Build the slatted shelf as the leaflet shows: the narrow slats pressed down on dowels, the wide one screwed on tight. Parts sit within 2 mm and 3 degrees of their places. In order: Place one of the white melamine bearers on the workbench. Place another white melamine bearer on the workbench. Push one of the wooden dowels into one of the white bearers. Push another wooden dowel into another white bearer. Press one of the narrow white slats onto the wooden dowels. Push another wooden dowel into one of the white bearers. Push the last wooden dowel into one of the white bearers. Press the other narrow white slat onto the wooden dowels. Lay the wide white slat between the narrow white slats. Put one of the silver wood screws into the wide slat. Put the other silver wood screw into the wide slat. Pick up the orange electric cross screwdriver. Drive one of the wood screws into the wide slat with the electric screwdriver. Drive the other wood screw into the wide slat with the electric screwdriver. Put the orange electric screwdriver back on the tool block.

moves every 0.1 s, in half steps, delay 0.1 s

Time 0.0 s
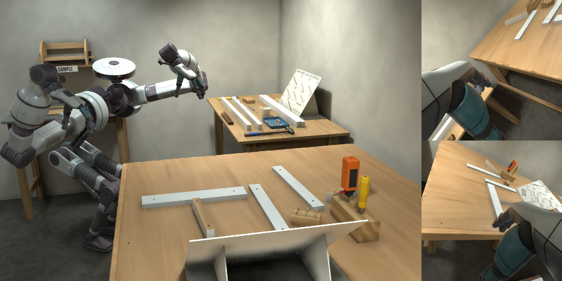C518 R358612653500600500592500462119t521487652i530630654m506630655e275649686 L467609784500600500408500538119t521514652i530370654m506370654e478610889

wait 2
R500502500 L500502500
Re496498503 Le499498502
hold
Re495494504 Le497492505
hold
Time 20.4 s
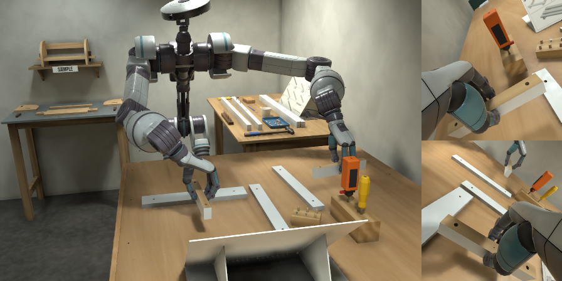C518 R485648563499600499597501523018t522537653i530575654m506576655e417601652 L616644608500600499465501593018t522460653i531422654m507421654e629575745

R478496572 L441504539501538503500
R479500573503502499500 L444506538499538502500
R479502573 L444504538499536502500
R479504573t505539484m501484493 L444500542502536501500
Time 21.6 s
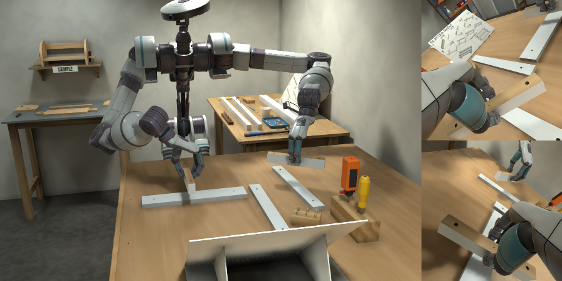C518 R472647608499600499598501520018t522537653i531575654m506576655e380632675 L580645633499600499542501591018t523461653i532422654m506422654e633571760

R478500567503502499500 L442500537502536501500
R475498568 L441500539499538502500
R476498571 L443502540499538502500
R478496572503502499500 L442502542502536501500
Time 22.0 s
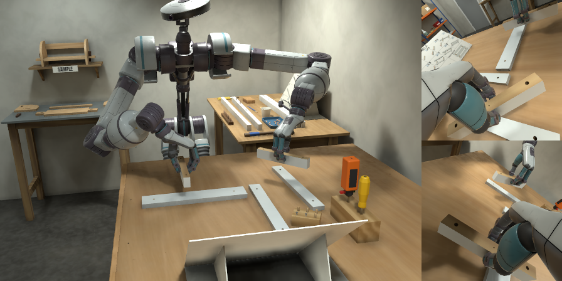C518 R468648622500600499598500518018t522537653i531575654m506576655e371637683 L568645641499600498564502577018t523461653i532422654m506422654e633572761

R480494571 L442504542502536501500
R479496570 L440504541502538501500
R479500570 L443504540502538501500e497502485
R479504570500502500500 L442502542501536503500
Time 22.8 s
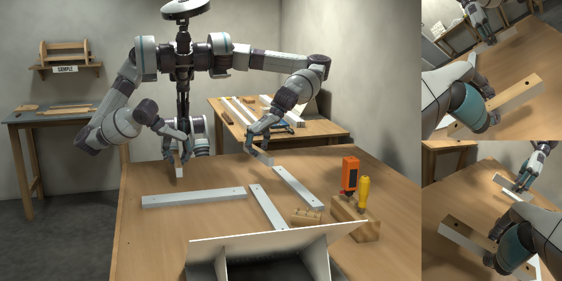C518 R460651650500600499599500516018t522537653i531575654m506576655e354643701 L545646658498600499594502534018t523461653i532422654m506422654e632574758

R499546511 L455538526502528501500
R501542503 L474556515500516500500
R500536500 L487562507500508500500e492518485
R501530498e501512514 L495558504
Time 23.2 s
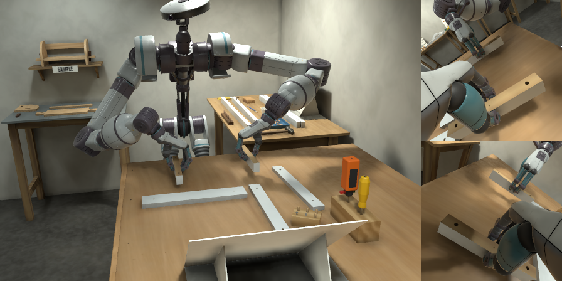C518 R459660652501600500599499516018t522537653i531575654m506576655e351645707 L537655663498600499598502518018t523461653i532422654m506422654e630579753

R500524500 L497544501
R500520500 L497532501
R501508498 L500514500
hold
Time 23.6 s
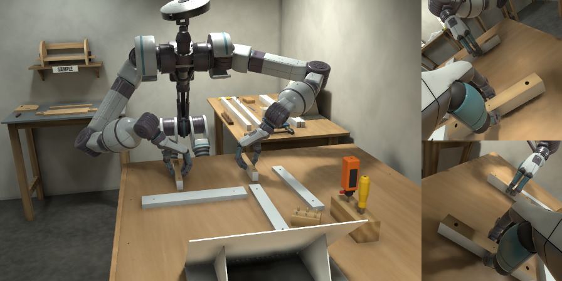C518 R459665652501600500599499516018t522537653i531575654m506576655e352647710 L536663663498600499599502517018t523461653i532422654m506422654e629582751

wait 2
R499500502t502524492i499484494m501490496
Rt500504499i500497499m500498499
Rt500499500i500501500m500501500
hold
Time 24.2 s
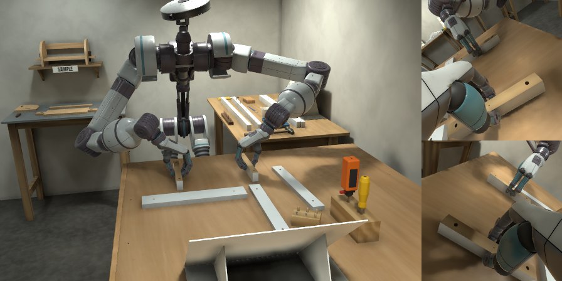C518 R459665652501600500599499516020t522536653i530576654m506576655e352647710 L536663664498600499599502517018t523461653i532422654m506422654e629582751

Rt500500499i500501500m500501500
Ri500501500m500501500
Rt500497500i500504500m500504500
Rt500494500i500509500m500510499
Rt500491500i500511500m500511499
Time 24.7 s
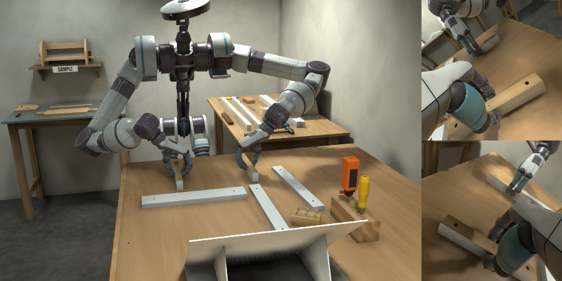C518 R459665652501600500599499516025t522533653i531579654m506579655e352647710 L536663664498600499599502517018t523461653i532422654m506422654e629582751

Rt500491500i499511500m500511500
Ri499507500m500507500
hold
hold
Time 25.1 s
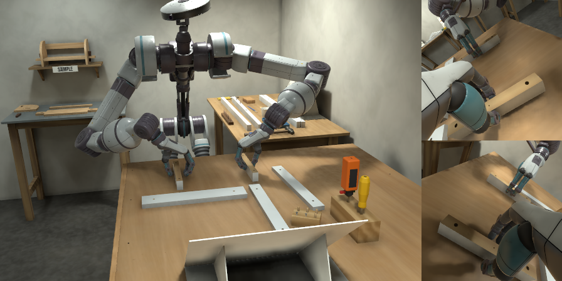C518 R459665652501600500599499516048t522524653i530591655m506592654e352647710 L536663664498600499599502517018t523461653i532422654m506422654e629582751

Ri500501500
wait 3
L498500499
L498502499500502500500
L497504501
L497506501499502502500
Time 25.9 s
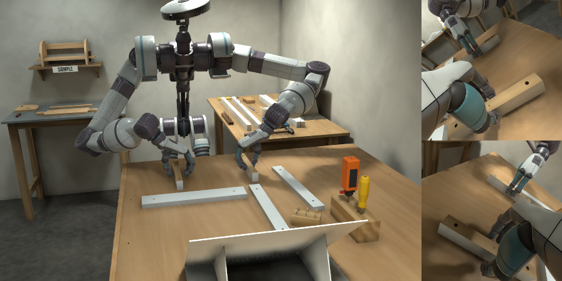C518 R459665652501600500599499516050t522522653i530593655m506593654e352647710 L536664663498600499599502517018t523461653i532422654m506422654e629583751

L496506503
L499504502500502500500
hold
L500500500
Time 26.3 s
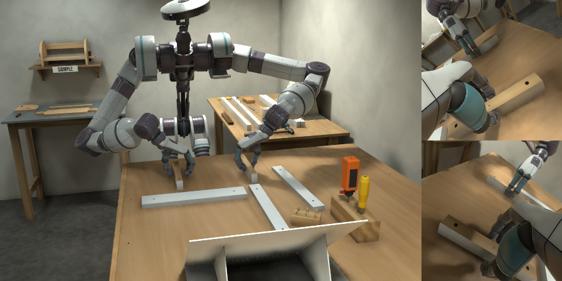C518 R459665652501600500599499516050t522522653i530593655m506593654e352647710 L535665664497600499599503515018t523461653i532422654m506422654e629583751

Li497528488m501515493
hold
Li499527489
Li504526491m500511495
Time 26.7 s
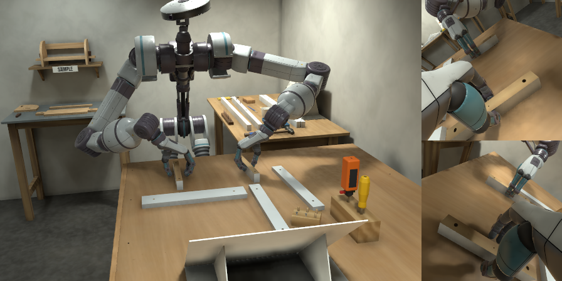C518 R459665652501600500599499516050t522522653i530593655m506593654e352647710 L535665664497600499599503515018t523461653i525422654m507424653e629583751

L501500498
Lt503462483i503527489
hold
hold
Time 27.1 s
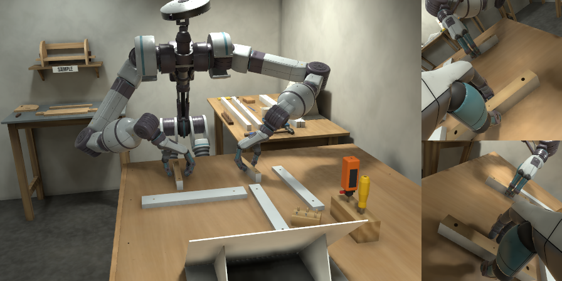C518 R459665652501600500599499516050t522522653i530593655m506593654e352647710 L536665664497600499599503515018t525461653i529422655m507424653e629583750

L500500500t501480494i499514496m500506498
Lt501500500i499500500m500501500
Lt500501500i499499500m500500499
Li499499500m500500499
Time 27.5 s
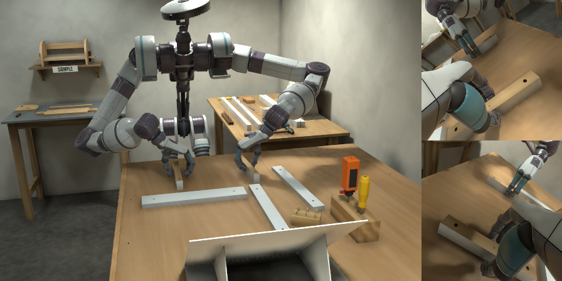C518 R459665652501600500599499516050t522522653i530593655m506593654e352647710 L536665664497600499599503515020t524462653i530421655m507423654e629583750

Li500499500m500499500
Lt500500499i500499500m500499500
Lt500504499i500495499m500495500
Lt499509500i500492500m500490501
Lt498512500i500490500m499488501
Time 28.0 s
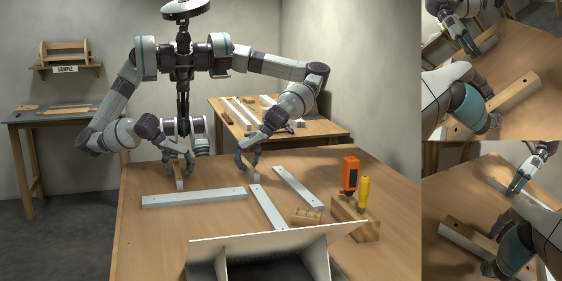C518 R459665652501600500599499516050t522522653i530593655m506593654e352647710 L536665664497600499599503515025t524465653i529418655m507420653e629583750

Lt498510500i500491500m499489500
Lt498506500m499494500
Lm500498500
hold
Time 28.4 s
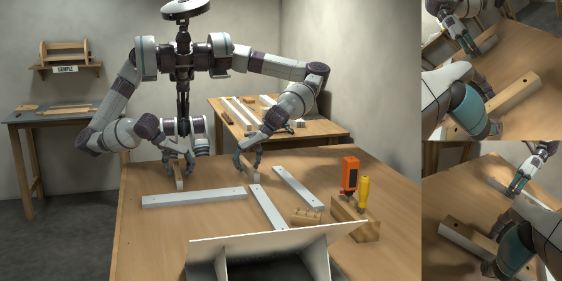C518 R459665652501600500599499516050t522522653i530593655m506593654e352647710 L536665664497600499599503515049t522477653i529407654m506407654e629583750

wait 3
Lt500496500i500503500m500503500
Lt500495500i500505500m500504500
Lt500495500m500504500
Lt500496500i501504500m500504500
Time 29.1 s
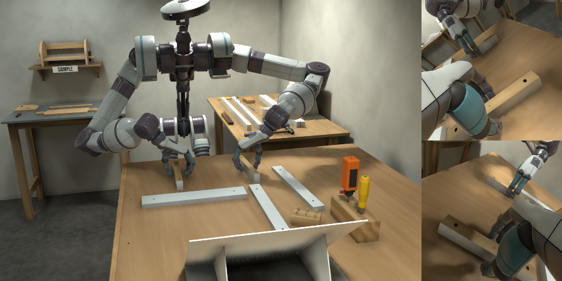C518 R459665652501600500599499516050t522522653i530593655m506593654e352647710 L536665664497600499599503515044t522474653i529410654m506410654e629583750

Lt500497500i501504500m500504500
Lt500497500i500504500m500504500
Lt500497500i500504500m500504500
Lt500497500i500504500m500504500
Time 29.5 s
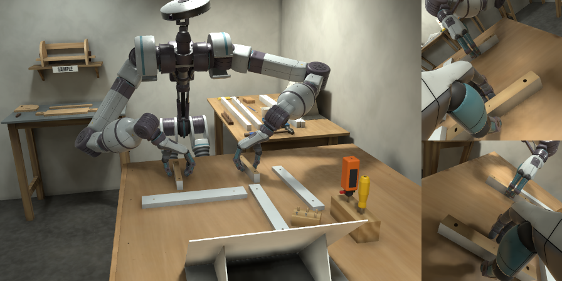C518 R459665652501600500599499516050t522522653i530593655m506593654e352647710 L536665664497600499599503515035t522470653i530415654m506415654e629583750

Lt500497500i500504500m500504500
Lt500497500i500504500m500504500
Lt499496500i500504500m500504500
Li500504500m500504500
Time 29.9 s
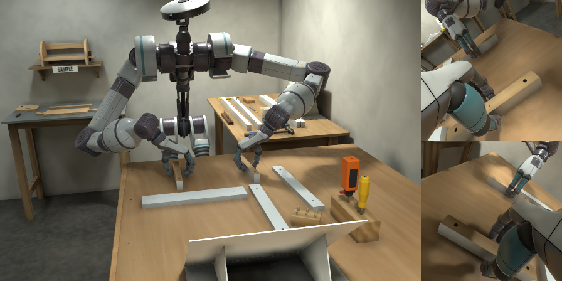C518 R459665652501600500599499516050t522522653i530593655m506593654e352647710 L536665664497600499599503515027t522467653i530420655m506420654e629583750

Lt500496500i500499500m500504500
Lt500501500i500499500m500504500
Lt501500500i500501500m500499500
Lt500496499i500504499m500500499
Lt500492498i500506498m500501499
Li500505499
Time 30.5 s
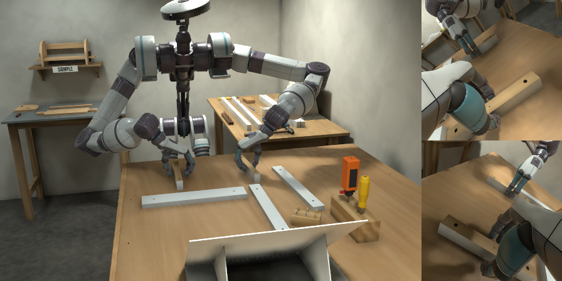C518 R459665652501600500599499516050t522522653i530593655m506593654e352647710 L536665664497600499599503515023t522466653i530421655m506423654e629583750

hold
L500500500
L500500500500504500500
L500500500500506500500
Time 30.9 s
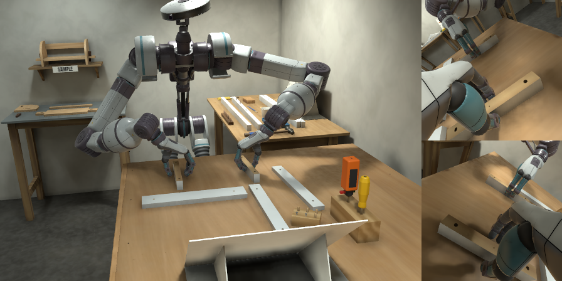C518 R459665652501600500599499516050t522522653i530593655m506593654e352647710 L536665664497600499599503515021t521464653i530422655m506423654e629583750

L498500499500508500500
L498500499500508500500
L498500499500508500500
L498500499500506500500
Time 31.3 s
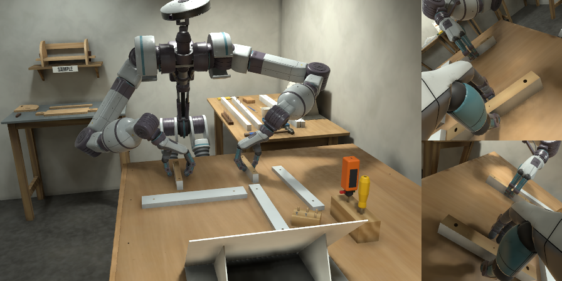C518 R459665652501600500599499516050t522522653i530593655m506593654e352647710 L535665663497600499599503510021t521464653i530422655m506423654e628584749

L497500501500504500500
L499500502500504500500
hold
hold
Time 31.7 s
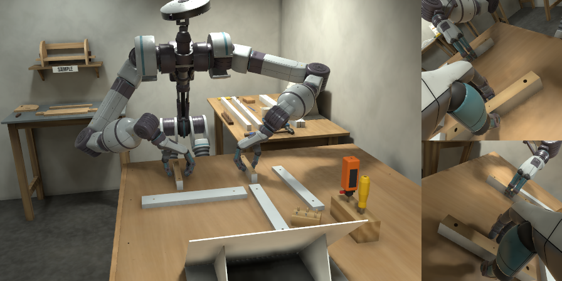C518 R459665652501600500599499516050t522522653i530593655m506593654e352647710 L535665664497600499600503507021t521464653i530422655m506423654e628584748

hold
L503498499
hold
hold
hold
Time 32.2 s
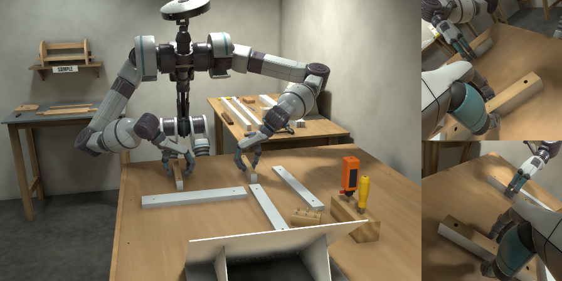C518 R459665652501600500599499516050t522522653i530593655m506593654e352647710 L535665663497600499600503506021t521464653i530422655m506423654e628584748

Lt501496499i500503499
Lt500499500i500501500m500501500
Lt500501500i500499500m500499500
hold
Li500499500m500499500
Lt500501500i500499500m500498500
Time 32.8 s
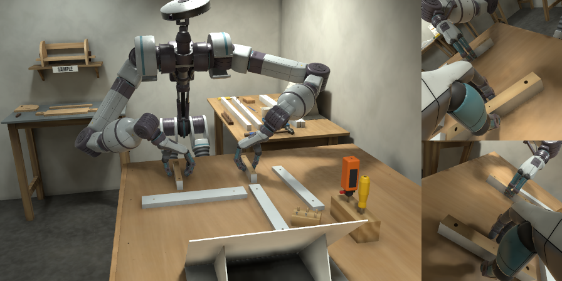C518 R459665652501600500599499516050t522522653i530593655m506593654e352647710 L535665663497600499600503506024t521466653i530421655m506422654e628584748

Lt500503500i500497500m500496500
Lt500507500i500492500m500492500
Lt500510500i500489500m500489500
Lt501510500i500490500m500489500
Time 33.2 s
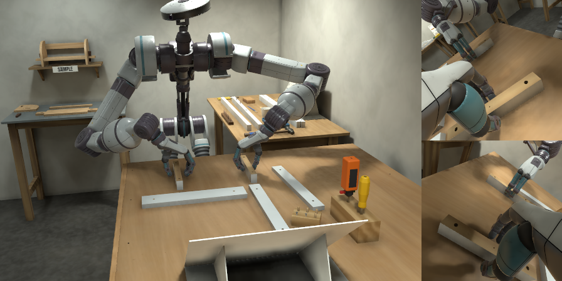C518 R459665652501600500599499516050t522522653i530593655m506593654e352647710 L535665663497600499600503506034t521470653i530415655m506416654e628584748

Lt501505500
hold
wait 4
Lt500496500i500504500m500503500
Lt500495500i500506500m500505500
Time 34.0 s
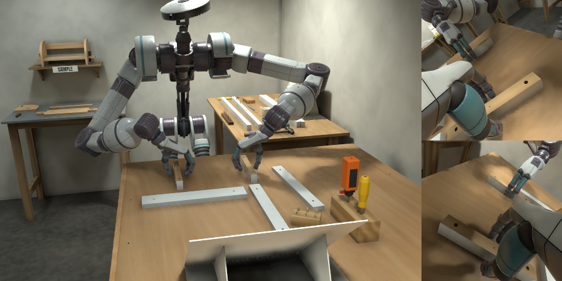C518 R459665652501600500599499516050t522522653i530593655m506593654e352647710 L535665663497600499600503506050t522477653i530407655m506407654e628584748

Lt500495500
Lt500496500i500506500m500505500
Lt500497500i500506500m500505500
Lt500497500i500506500m500505500
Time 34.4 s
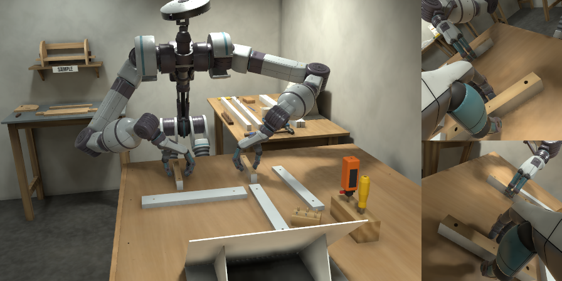C518 R459665652501600500599499516050t522522653i530593655m506593654e352647710 L535665663497600499600503506037t522471653i530415655m506413654e628584748

Lt500497500i500506500m500505500
Lt499497500i500506500m500505500
Lt499497500i500506500m500505500
Lt500496500i500501499m500505500
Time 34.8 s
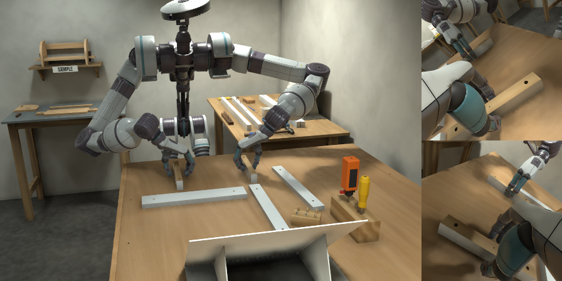C518 R459665652501600500599499516050t522522653i530593655m506593654e352647710 L535665663497600499600503506027t521468653i530422655m506419654e628584748

Lt500496500m500505500
Lt500501500m500505500
Lm500505500
Lt500495499i499502500m500501499
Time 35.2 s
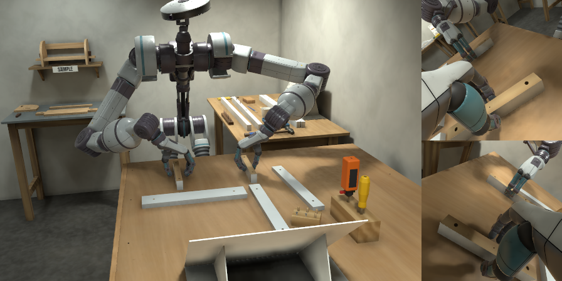C518 R459665652501600500599499516050t522522653i530593655m506593654e352647710 L535665663497600499600503506023t521467653i530422654m506424655e628584748

Lt501487498i499506499m500501499
Lt502483496i500508498m500501498
Lm500504498
L499500502i500509497m500506498
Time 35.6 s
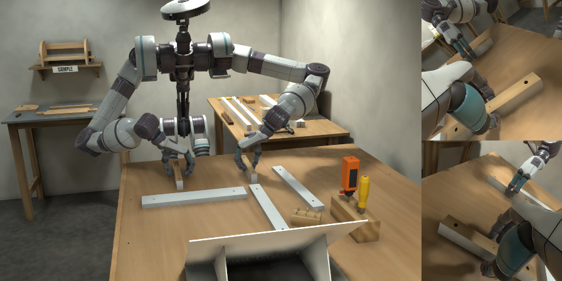C518 R459665652501600500599499516050t522522653i530593655m506593654e352647710 L535665663497600499600503506020t522464653i530423654m506424654e628584748

L497500501500498500500t501487497
L496500500500496500500
L496502500
L497502501500498500500
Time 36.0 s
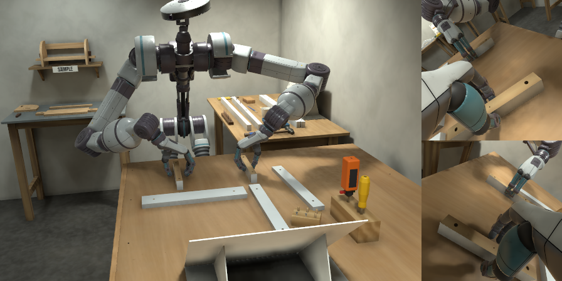C518 R459665652501600500599499516050t522522653i530593655m506593654e352647710 L535665664497600499600503508020t522464653i530424654m506425654e628584749

hold
hold
L500502500500498500500
hold
L500502500500498500500
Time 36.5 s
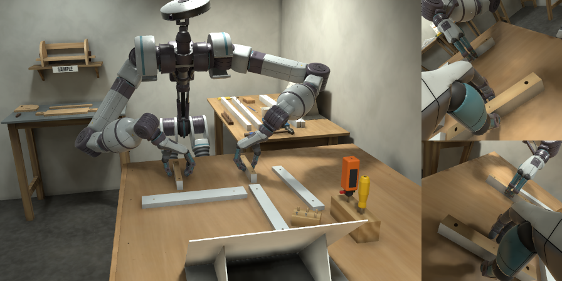C518 R459665652501600500599499516050t522522653i530593655m506593654e352647710 L535665664497600499600503509020t521465653i530424654m506425654e628584749

hold
L500504500
L500506500
hold
hold
L500502500
L500500500
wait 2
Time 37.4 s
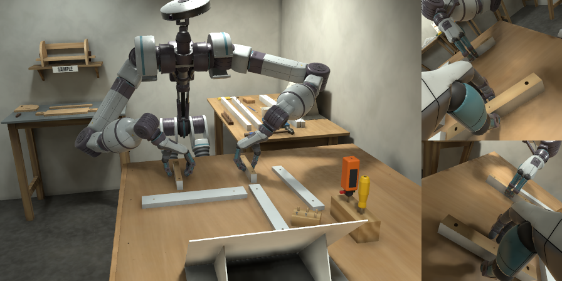C518 R459665652501600500599499516050t522522653i530593655m506593654e352647710 L535665664497600499599503510020t521465653i530424654m506425654e628584749

L502502501
L502504501e501494498
L500506500
hold
L501506498
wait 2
Lt501493498i500504499m500502499
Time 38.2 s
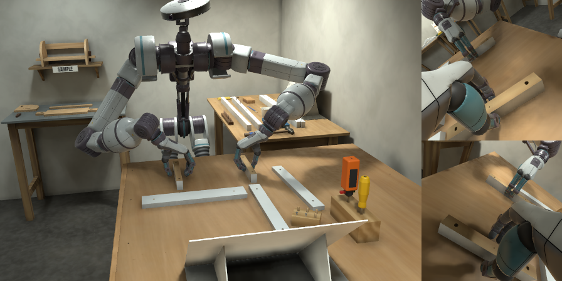C518 R459665653501600500599499516050t522522653i530593655m506593654e352647710 L535665664497600499599503510020t521465653i530424654m506424654e628584749

Lt500499500i500501500m500501500
Lt500501500i500499500m500499500
hold
Lt500501500i500499500m500499500
L500502500t500501500i500499500m500499500
Lt500505500i500495500m500494500
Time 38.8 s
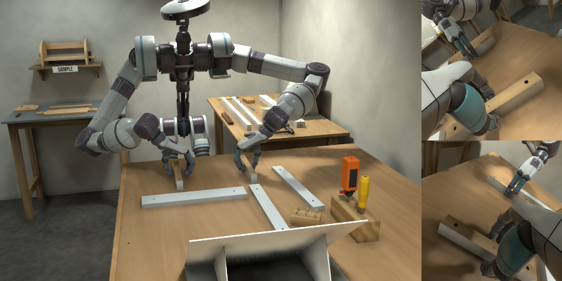C518 R459665652501600500599499516050t522522653i530593655m506593654e352647710 L535666664497600499599503510024t521467653i530422654m506423655e628584749

Lt500508500i500490500m500488500
Lt500509500i500489500m500488500
Lt500505500
Lt500501500
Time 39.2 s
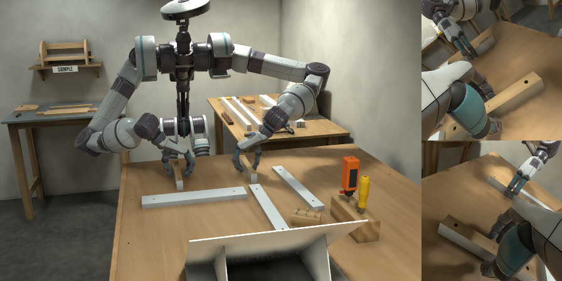C518 R459665652501600500599499516050t522522653i530593655m506593654e352647710 L535666664497600499599503510043t521475653i530412654m506411655e628584749

hold
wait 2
R501494498 L500480500
R501488498 L500460500
R501480498 L500442500
